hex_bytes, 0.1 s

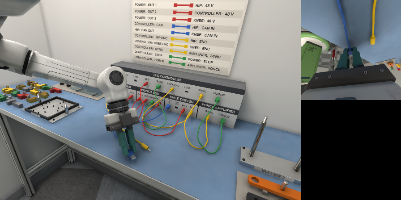R -51 374 408, 27 86 -42, 84 0 55, 16. Base. Camera 407, 2 44 90, 100 -4 0

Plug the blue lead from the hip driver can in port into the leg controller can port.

7EF82574C799804751FFF800800800
